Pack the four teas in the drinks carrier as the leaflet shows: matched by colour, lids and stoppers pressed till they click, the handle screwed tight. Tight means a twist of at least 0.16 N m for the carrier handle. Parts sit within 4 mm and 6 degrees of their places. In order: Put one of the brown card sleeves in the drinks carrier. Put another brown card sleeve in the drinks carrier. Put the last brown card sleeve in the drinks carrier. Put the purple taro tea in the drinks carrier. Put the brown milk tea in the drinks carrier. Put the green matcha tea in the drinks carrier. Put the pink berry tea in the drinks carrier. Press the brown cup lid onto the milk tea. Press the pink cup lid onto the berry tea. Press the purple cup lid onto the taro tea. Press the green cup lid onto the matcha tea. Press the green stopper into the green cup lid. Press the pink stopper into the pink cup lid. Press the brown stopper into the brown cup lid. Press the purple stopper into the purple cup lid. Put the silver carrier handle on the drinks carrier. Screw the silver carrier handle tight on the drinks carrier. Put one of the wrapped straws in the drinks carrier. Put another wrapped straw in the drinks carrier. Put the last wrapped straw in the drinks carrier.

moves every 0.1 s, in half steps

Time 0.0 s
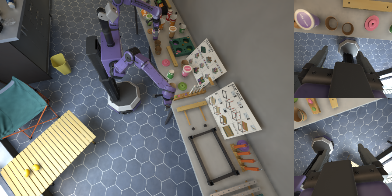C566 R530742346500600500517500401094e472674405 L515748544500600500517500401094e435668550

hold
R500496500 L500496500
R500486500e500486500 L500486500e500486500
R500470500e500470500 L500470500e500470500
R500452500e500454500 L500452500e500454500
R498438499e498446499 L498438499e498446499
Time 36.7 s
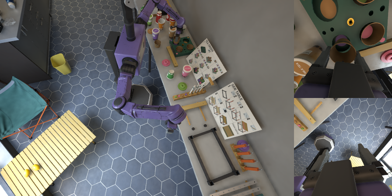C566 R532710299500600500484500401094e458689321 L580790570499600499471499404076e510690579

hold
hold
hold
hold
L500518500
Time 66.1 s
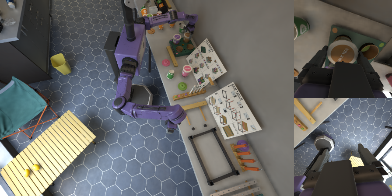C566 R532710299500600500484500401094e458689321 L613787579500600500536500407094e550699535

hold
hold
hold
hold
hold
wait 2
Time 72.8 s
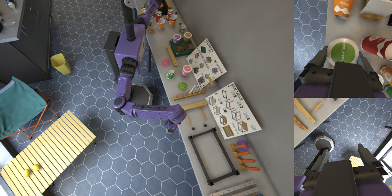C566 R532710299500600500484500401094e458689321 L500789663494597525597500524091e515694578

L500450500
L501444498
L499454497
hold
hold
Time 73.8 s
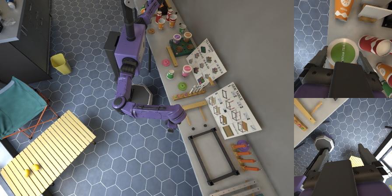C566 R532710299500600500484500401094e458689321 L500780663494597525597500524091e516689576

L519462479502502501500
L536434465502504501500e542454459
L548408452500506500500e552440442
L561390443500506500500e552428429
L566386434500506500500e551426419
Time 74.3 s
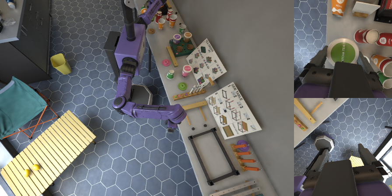C566 R532710299500600500484500401094e458689321 L509766655495597525598500521091e524680568

L578402425500506500500
L588424415500508500500
L599450404500510500500
L606468399500510500500
L609480394500510500500e548478396
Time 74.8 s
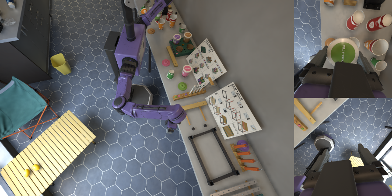C566 R532710299500600500484500401094e458689321 L527754638496597526599500515091e534668549

L610486392500510500500
L610490392500510500500
L610490392500512500500
L610490392500512500500e524496401
L610490392500512500500e521502404
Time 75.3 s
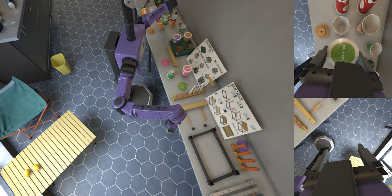C566 R532710299500600500484500401094e458689321 L549752618498596526600500508091e541666529

L608490391499510502500e517506406
L608490391499510502500e511508412
L609490394500510500500e507508416
L609490394498510499500e504512421
L609490394498510499500
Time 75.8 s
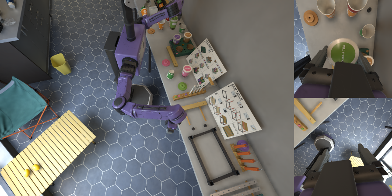C566 R532710299500600500484500401094e458689321 L571751597500597526600500501091e543667511

L609492394500510500500
L609494394500512500500
L609496394500512500500
L609496394501512498500e504524454
L609496394501510498500e505528459
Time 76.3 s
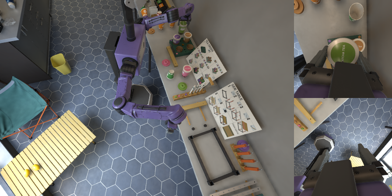C566 R532710299500600500484500401094e458689322 L592751577501597526600500493091e543671500

L608496396501510498500e509532468
L608500396500510500500e508532477
L603512400500510500500e512538486
L594532409500510500500e517548494
L579564423499508497500
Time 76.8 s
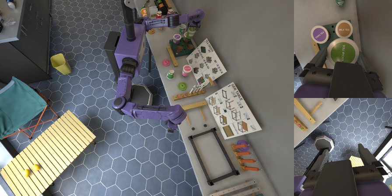C566 R532710299500600500484500401094e458689321 L613754557502597526599501487091e546678495

L562590441499506497500
L542592459
L524580474500504500500
L511550488500502500500
L503524495
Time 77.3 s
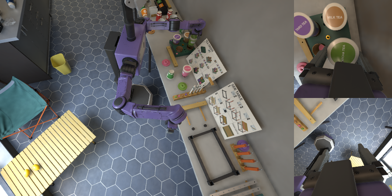C566 R532710299500600500484500401094e458689321 L621769550504597526599500484091e549689496

hold
L498498499
hold
hold
L499512502
L497532501
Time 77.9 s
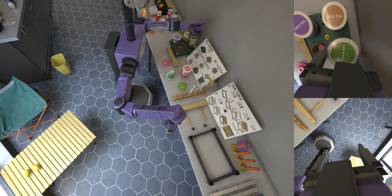C566 R532710299500600500484500401094e458689321 L621770550504597526599500484091e549690497

L498556499
L498570499
L500570500e507544508
L498562499e506542506
L498548499e502534504
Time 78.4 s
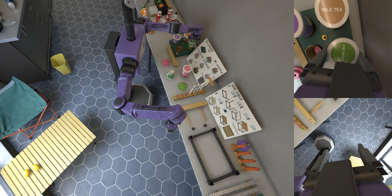C566 R532710299500600500484500401094e458689321 L621783550504597526599501484091e551698498

L498538499501500498514
L498524499
hold
hold
hold
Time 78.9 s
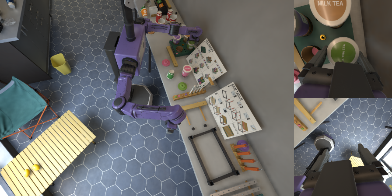C566 R532710298500600500484500401094e458689321 L620788550504596526599500484094e551701499

hold
hold
hold
L500480500
L500456500
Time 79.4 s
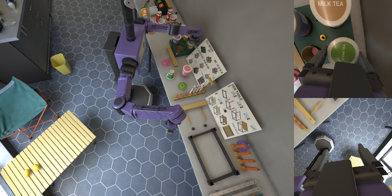C566 R532710299500600500484500401094e458689322 L620787550504596526599500484094e551701499

L500420496
L497392489497502501500
L493374473497504501500e479424465
L489370455496506502500
L484374435495508501500
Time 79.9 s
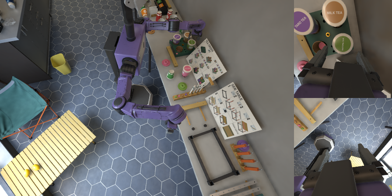C566 R532710299500600500484500401094e458689322 L620766545505597524598499482094e548688494

L482388418492510502500e458412460
L476418397491514504500e454414464
L473454378488516505500e452420470
L469490365488520505500e455432474
L469516358488520505500e462444483
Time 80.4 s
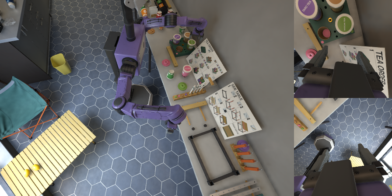C566 R532710299500600500484500401094e458688322 L615754524506598517596499472094e539672486

L470538356487520506500e472458493
L470550359487520506500e481470501
L471558361487518506500e491480508
L470562363488518505500e498488511
L469562365488518505500e505498512
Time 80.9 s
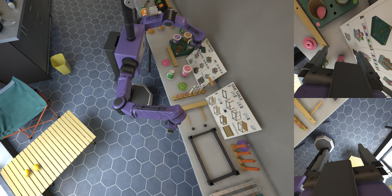C566 R532710299500600500484500401094e458689321 L609764496503600509592501460094e536666486

L469562365488520505500e511506513
L470560367488518505500e517516514
L471558373488518505500e522524515
L477550392489514503500e523526513
L482540416491512504500e519524511
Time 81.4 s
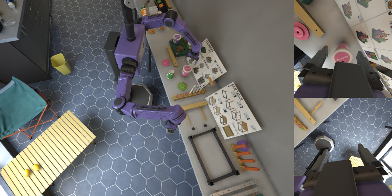C566 R532710298500600500484500401094e458689321 L603776472501600502586500450094e538669488

L489524447e513516510
hold
hold
hold
hold
L500516500
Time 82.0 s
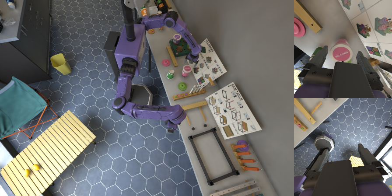C566 R532710299500600500484500401094e458689321 L602778467500600500585500448094e540671489

L500532500
L498552499
L497560498
L490554490
L485538478
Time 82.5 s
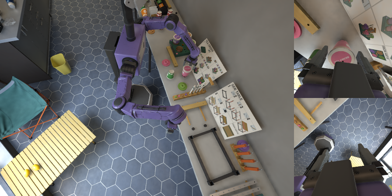C566 R532710299500600500484500401094e458689321 L602787466499600500585500448094e542677488

L480520470e499508490
L479510467e497502494
L484502475e498498496
L492500486
hold
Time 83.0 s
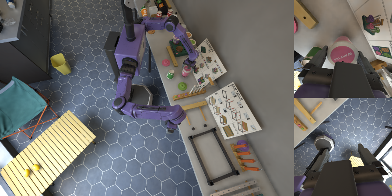C566 R532710298500600500484500401094e458689321 L599790461500600500585500448094e542678486

hold
hold
L500500500500500500489
hold
hold
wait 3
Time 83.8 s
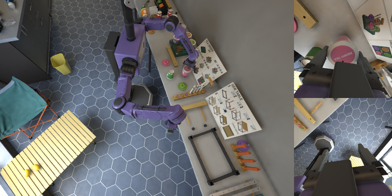C566 R532710299500600500484500401094e458689321 L599790461500600500585500448091e542678486

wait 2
L500490500
L500474500
L500458500
L499446502
L497448501
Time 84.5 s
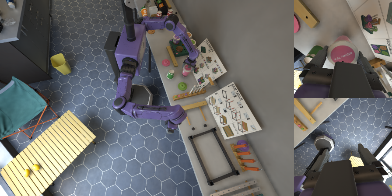C566 R532710298500600500484500401094e458689321 L599785461500600500585500448091e541675486

L497462501
hold
hold
hold
L500496500
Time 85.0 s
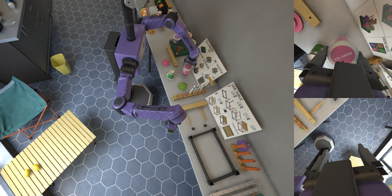C566 R532710298500600500484500401094e458689321 L599781461500600500585500448091e540672487

hold
L498494511
L495490532
L492482562
L488472597
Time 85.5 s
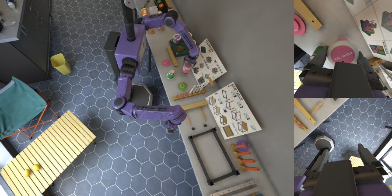C566 R532710298500600500484500401094e458689321 L598780467500600500585500448091e539670489

L484466625
L479462640
L478464647
L478464647
L480466648
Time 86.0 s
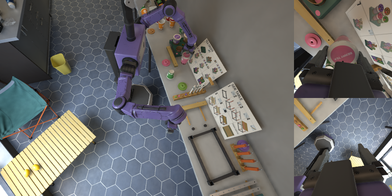C566 R532710299500600500484500401094e458689321 L595773494500600500585500448091e537659504

L479466649e479464594
L478468651e476470594
L478470651e474476593
L478478651e476484590
L479486649e478494587
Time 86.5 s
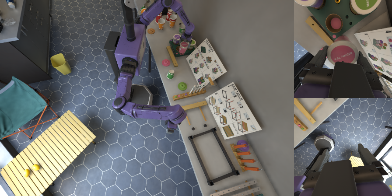C566 R532710299500600500484500401094e458689321 L591768524500600500585500448091e532653522

L482498632
L485510607
L489512575
hold
hold
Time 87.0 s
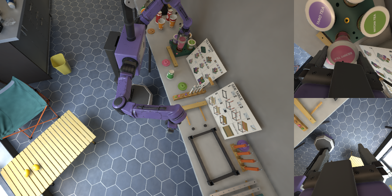C566 R532710299500600500484500401094e458689321 L589770542500600500585500448091e530654534

L498498503
hold
hold
hold
L499514502
L499532502
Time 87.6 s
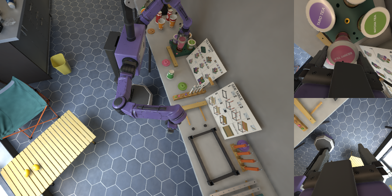C566 R532710299500600500484500401094e458689321 L589770542500600500585500448091e531655534

L499556502
L500572500
L500572500
L498564499
L498550499
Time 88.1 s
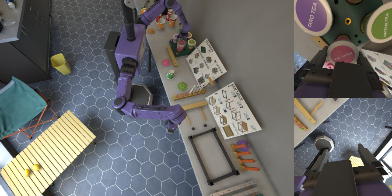C566 R532710299500600500484500401094e458689321 L589784542500600500585500448091e537663534

L498540499501500498514
L498524499
L496514500500500500500
hold
hold
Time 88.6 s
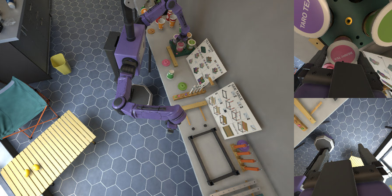C566 R532710298500600500484500401094e458689321 L588789542500600500585500448094e539666534

L500502500
hold
hold
L500478500
L499456502
L493428508
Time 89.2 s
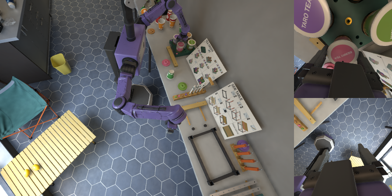C566 R532710299500600500484500401094e458689321 L588787542500600500585500448094e538664534

L484414516
L463428541e445446528
L438454564
L417482588
L405500602499500502494
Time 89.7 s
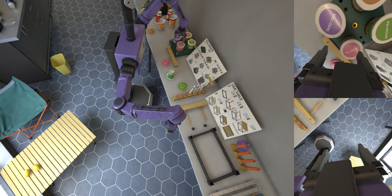C566 R532710298500600500484500401094e458689321 L580774551500600500585500448094e528655540

L399506608
L396510609500500500497
L396510609
L396514609502500501496
L396524609
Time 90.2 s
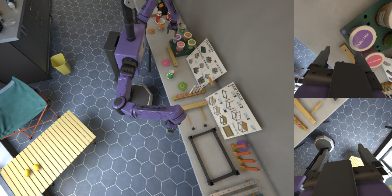C566 R532710298500600500484500401094e458689321 L560776572501600500585499448081e516652553

L399534608501500503497e458518554
L400544606e472526549
L401550605500500500497e484532544
L401552605e490538542
L401554605e493544544
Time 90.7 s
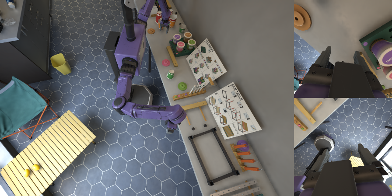C566 R532710299500600500484500401094e458689321 L541784593500600499585499448075e509658563

L403554606e492550546
L403554606e489554547
L403554606502500501500e489560547
L402554603502500501503e490566545
L403554601e489572544
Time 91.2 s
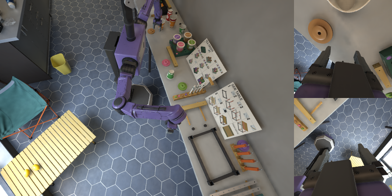C566 R532710299500600500484500401094e458689321 L522795614500600499585499448078e507669572

L407552599502500501496e488576541
L422544584e484568537
L439534566e481554529
L463522541e486534517
hold
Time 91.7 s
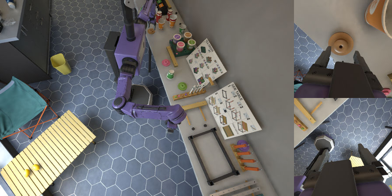C566 R532710299500600500484500401094e458689322 L507803630500600499585500448074e504681579

hold
hold
hold
hold
hold
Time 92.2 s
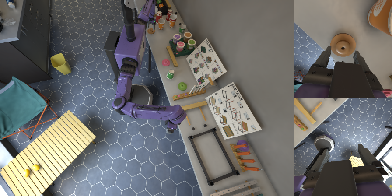C566 R532710299500600500484500401094e458689322 L506804631500600500585500448074e504682580

hold
hold
L500516500
L501532503
L501546503
L502548501
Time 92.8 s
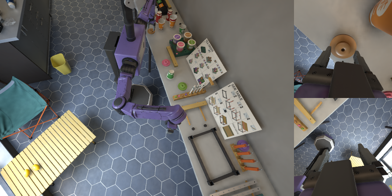C566 R532710298500600500484500401094e458689322 L506807631500600500585500448074e503685581

L500536500
hold
hold
L500502500501500498470
hold
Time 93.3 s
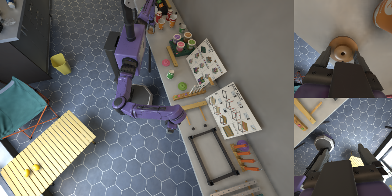C566 R532710299500600500484500401094e458689322 L506812631500600500585500448068e502689582

L500500500500500500500
hold
L500498500
L500486500
L500470500
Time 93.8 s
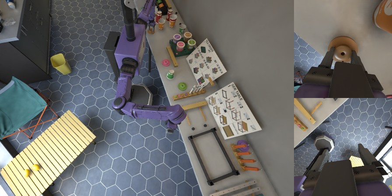C566 R532710299500600500484500401094e458689322 L506812631500600500585500448054e503689582

L500446500
L500430500
L500430500e520448477
L500440500e519458479
L497462501
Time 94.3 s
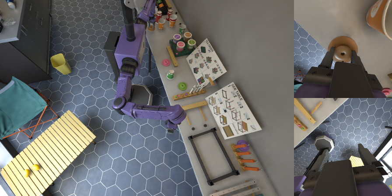C566 R532710298500600500484500401094e458689321 L506800631500600500585500448054e505679578

L500480500
hold
L500498500
hold
hold
L506480497
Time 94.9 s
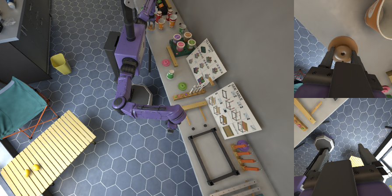C566 R532710299500600500484500401094e458689321 L506798631500600500585500448054e506678577

L516458493
L529422486
L542400478
L565398468
L588416456
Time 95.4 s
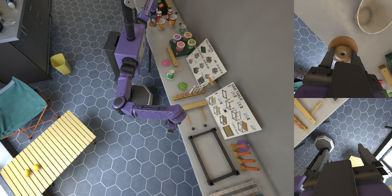C566 R532710299500600500484500401094e458689321 L512784628500600501585500448054e510667570

L610444445
L624468440
L632482435
L637488433
L637490433
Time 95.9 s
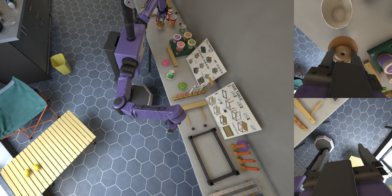C566 R532710299500600500484500401094e458689321 L536776617500600500585500448054e520662559

L638490432
L638490432
L638490432e558518443
L638492432
L638492432
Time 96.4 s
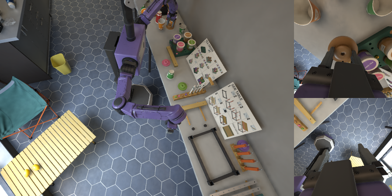C566 R532710299500600500484500401094e458689321 L564774604500600500585500448054e532664548

L638494432
L636496432
L636498432
L637500433
L636502432
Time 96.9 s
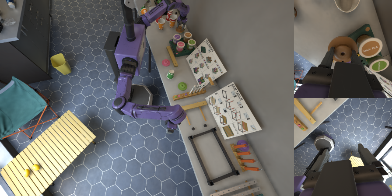C566 R532710299500600500484500401094e458689321 L588773592500600500585500448054e541673540

L631504437
L610508445
L584510458
L551510476
hold
